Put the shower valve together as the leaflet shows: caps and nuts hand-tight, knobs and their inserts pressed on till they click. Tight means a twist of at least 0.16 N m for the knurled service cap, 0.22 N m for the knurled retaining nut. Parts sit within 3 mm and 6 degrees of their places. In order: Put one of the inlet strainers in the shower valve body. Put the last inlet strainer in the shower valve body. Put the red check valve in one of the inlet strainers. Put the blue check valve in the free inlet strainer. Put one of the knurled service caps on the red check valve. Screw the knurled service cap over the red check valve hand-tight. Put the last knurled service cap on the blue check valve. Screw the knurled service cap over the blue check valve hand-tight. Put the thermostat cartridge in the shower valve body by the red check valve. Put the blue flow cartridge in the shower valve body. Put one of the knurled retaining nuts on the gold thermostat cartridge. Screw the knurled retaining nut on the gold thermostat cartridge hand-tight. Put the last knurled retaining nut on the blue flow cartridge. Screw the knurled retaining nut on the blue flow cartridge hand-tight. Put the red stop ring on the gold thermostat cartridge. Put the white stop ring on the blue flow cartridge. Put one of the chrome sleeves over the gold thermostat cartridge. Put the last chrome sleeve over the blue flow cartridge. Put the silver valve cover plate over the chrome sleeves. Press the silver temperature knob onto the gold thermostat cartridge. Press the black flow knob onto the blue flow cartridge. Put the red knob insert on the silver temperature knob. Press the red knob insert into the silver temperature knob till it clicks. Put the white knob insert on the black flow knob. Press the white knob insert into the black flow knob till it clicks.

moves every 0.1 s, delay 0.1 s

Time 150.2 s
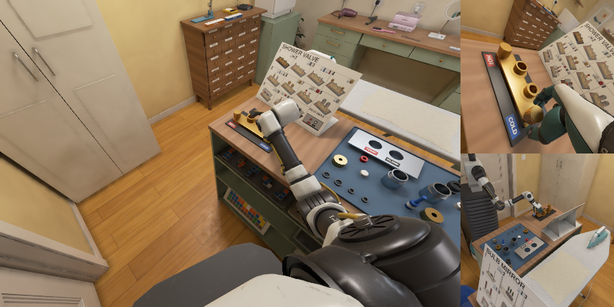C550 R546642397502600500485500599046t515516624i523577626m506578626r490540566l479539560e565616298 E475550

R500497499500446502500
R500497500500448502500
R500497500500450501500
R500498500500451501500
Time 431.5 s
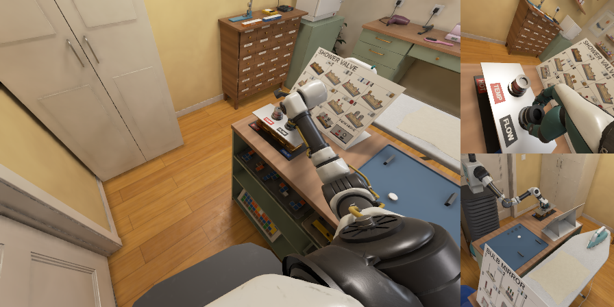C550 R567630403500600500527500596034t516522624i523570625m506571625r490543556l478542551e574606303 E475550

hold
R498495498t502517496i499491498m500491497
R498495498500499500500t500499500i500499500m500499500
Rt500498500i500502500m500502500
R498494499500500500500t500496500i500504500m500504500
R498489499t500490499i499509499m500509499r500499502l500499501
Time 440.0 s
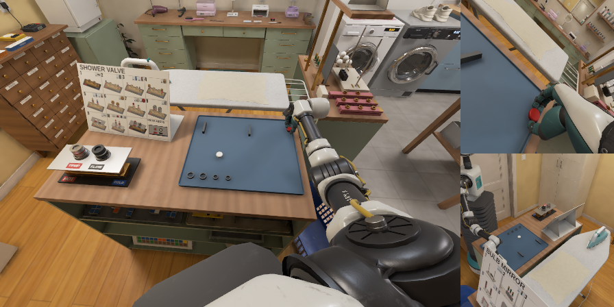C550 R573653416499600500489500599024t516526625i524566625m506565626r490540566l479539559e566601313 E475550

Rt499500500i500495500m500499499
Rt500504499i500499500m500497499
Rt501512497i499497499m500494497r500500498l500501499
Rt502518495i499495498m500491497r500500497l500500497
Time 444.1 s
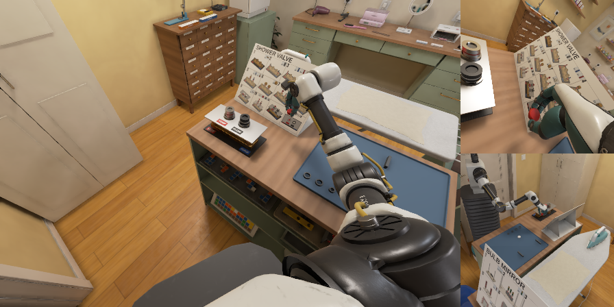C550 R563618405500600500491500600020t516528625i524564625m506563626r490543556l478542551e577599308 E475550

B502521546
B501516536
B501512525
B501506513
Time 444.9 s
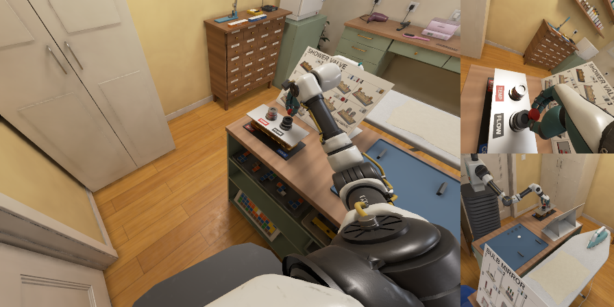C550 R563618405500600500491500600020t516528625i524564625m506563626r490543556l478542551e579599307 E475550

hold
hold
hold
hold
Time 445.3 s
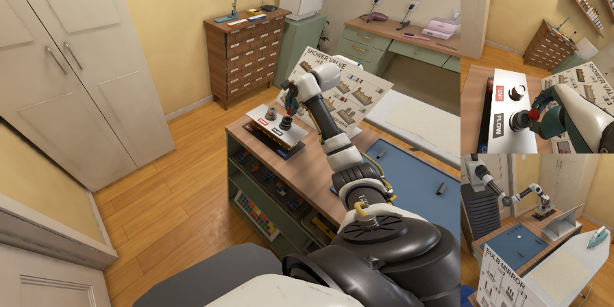C550 R562618405500600500491500600020t516528625i524564625m506563626r490543556l478542551e579599308 E475550

R494498504
R486498510
R475498517500501500500
R470498521
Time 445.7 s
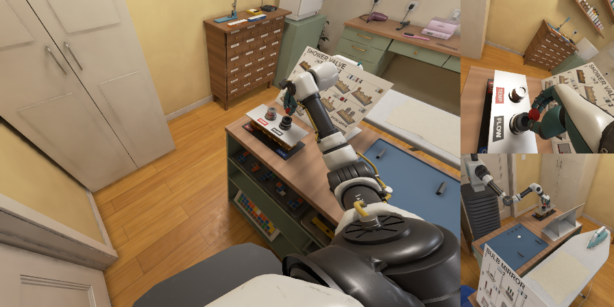C550 R559618408500600500491500600020t516528625i524564625m506563626r490543556l478542551e570600312 E475550

R468499523
R471500521
R481502513
R490505505
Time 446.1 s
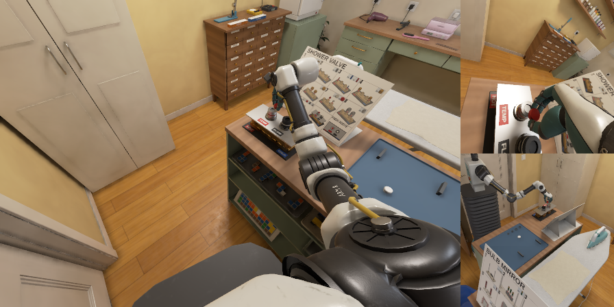C550 R548618417500600500491500600020t516528625i524564625m506563626r490543556l478542551e555599319 E475550

R498505500
R499504499
R500501499
hold
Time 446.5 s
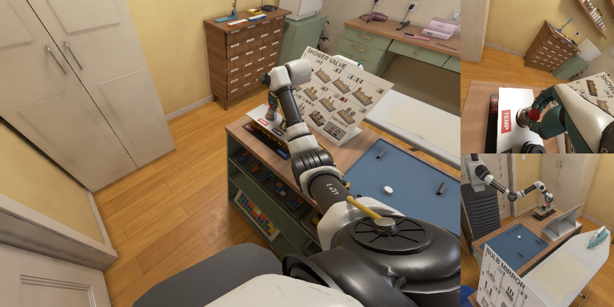C550 R547621418500600500491500600020t516528625i524564625m506563626r490543556l478542551e554600318 E475550

hold
hold
R502501503
R504505507
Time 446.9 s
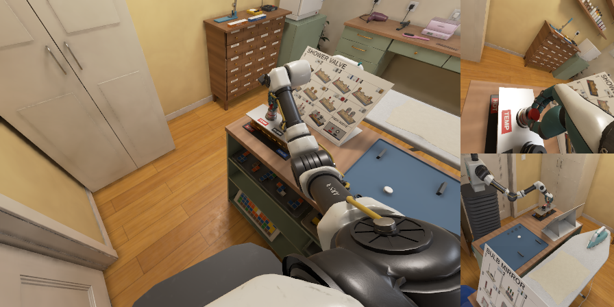C550 R547621418500600500491500600020t516528625i524564625m506563626r490543556l478542551e554599319 E475550

R503508506
R501508502
hold
R499500499
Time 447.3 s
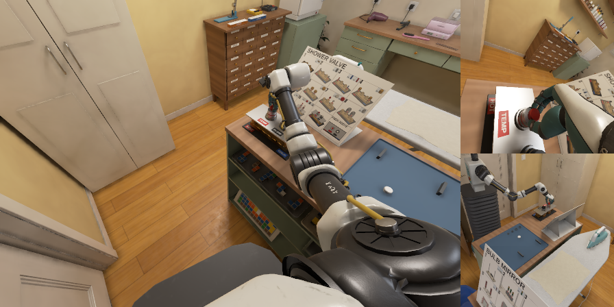C550 R548625420500600500491500600020t516528625i524564625m506563626r490543556l478542551e553599319 E475550

Rt501518494i499494498m500491496
hold
hold
Rt500509498i499497500m500495499
Rt500500501i500499500m499500500
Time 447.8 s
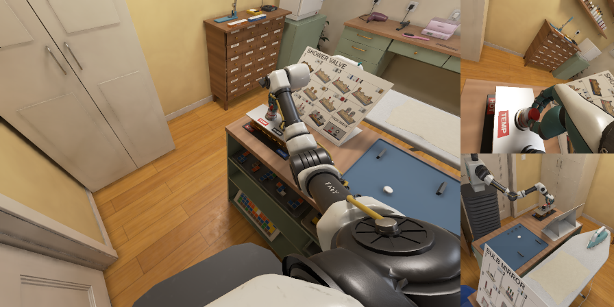C550 R548625421500600500492500600020t516528624i524564625m507563625r490543556l478542551e553599319 E475550

Rt500498500i500502500m500502500
R499498498t500496500i500504500m500504500
R499493498t500494499i500509500m500510500r500499502l500499501
R499487498m500511500r500498506l501497503
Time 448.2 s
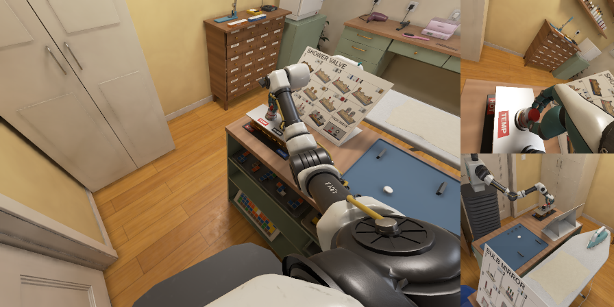C550 R548625420500600500492500600027t516525625i524567625m506565625r490543556l478542551e553599319 E475550

R500483498t499497500i500503500m500507500r500499505l500498505
R500484498m500501500r500499503
R500489498r500500502l500500502
Rt500501500r500500502l501500502
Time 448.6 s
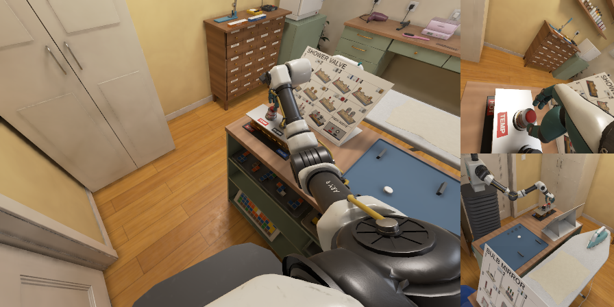C550 R548620420500600500492500600037t515520625i524572625m506574625r490541561l478539555e553597320 E475550

Rm500499500r500500502
Rt500506500i500496500m500495500r500499504l501500504
Rl500500503
Rt500505500i500496500m500495500
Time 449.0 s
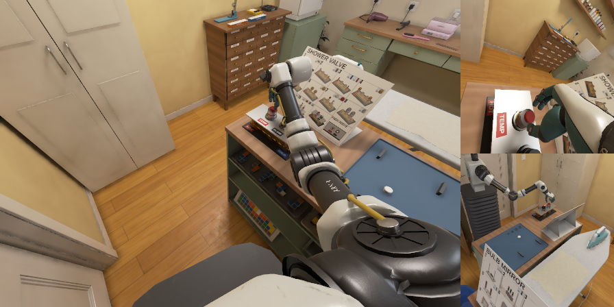C550 R548619420500600500491500600032t515523625i524570625m506570625r490540565l479539558e553597320 E475550

Rt500505500i500496500m500495500
Rt500505500i500496500m500495500
Rt500505500i500496500m500495500
Rt500505500i500496500m500495500
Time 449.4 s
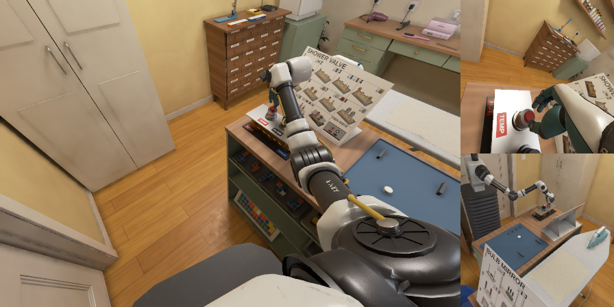C550 R548619420500600500492500600020t515530625i524565625m506564625r490540566l478539560e553597320 E475550

Rt500505500i500496500m500495500
Rt500505500i500496500m500495500
Rt500504500i500496500m500496500
Rt500503500i500496500m500497500
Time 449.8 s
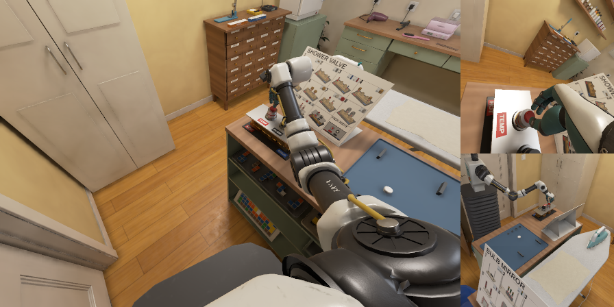C550 R548619420500600500492500600009t515535625i524560625m506558626r490540566l478539560e553597320 E475550

Rt500502499i499500500
Rt500507497i499498499m500496498r500501499l500500499
R499501499t499500500i500498500m500499500r500501500l501500500
R499504499
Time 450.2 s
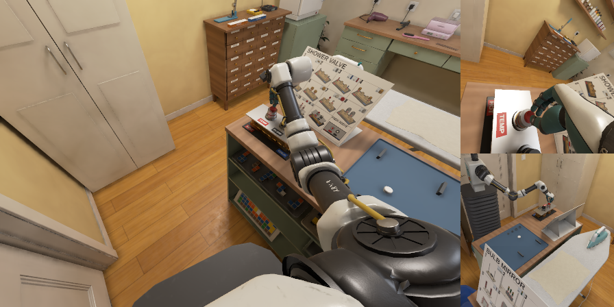C550 R548620420500600500492500600001t515540623i523558625m506554625r490540565l478539559e553597320 E475550

R499506498m500502501r500500501
R499506498
R499506499
R500505499
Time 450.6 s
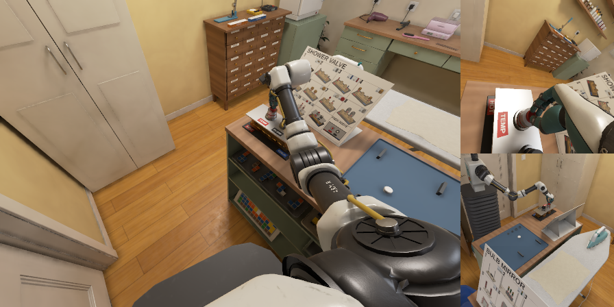C550 R548622420500600500492500600003t514537624i524556625m506556625r490540566l479539560e553598320 E475550

R500504498t501500500
Rt501501500
Ri500501501
hold
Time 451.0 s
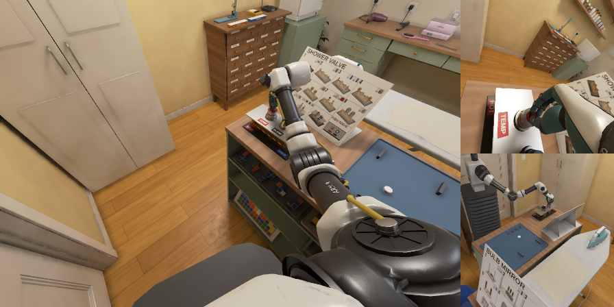C550 R548623421500600501491499600003t515537625i523555625m506555625r490540566l479539560e553598320 E475550

hold
R500494498
R500485498t501502499
R500478499t500501499i501501500
R499478498
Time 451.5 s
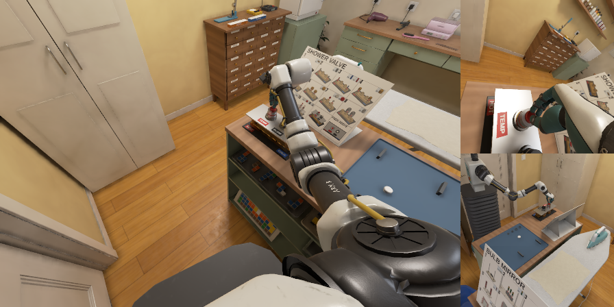C550 R548619420500600500491500600002t515539624i524556626m506556625r490540566l479539560e553597320 E475550

R499486497
R499492498t500499501i499500500
hold
hold
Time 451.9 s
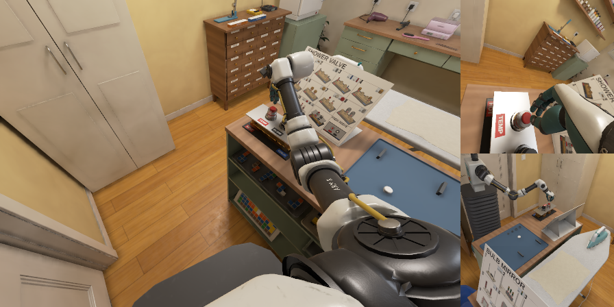C550 R548616420500600500492500600003t515538625i523556626m506556625r490540566l479539560e553596321 E475550

hold
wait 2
B500500494
B499500483
B499500470
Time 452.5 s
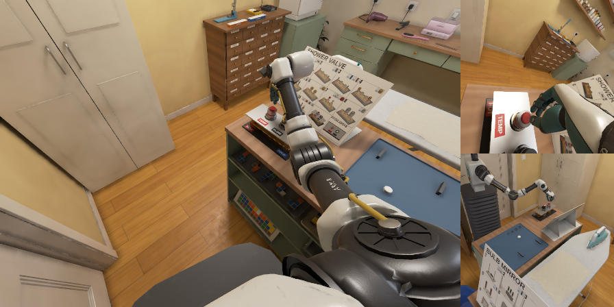C550 R548616420500600500491500600003t515538625i523556626m506556625r490540566l479539560e554596321 E475550

B498500459
B498499448
B498499439
B498500432
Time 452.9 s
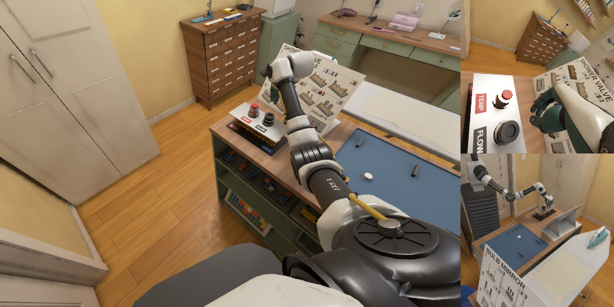C550 R548616420500600500492500600003t515538625i523556626m506556625r490540566l479539560e556596320 E475550

B497500427
B497500424
B497500422
B497499422
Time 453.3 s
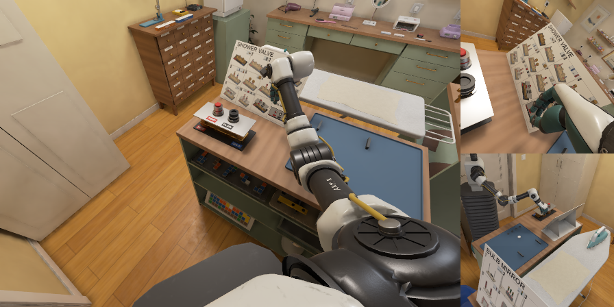C550 R548616420500600500491500600003t515538625i523556626m506556625r490540566l479539560e556596319 E475550

B497499427
B497500432
B497500438
B498500447
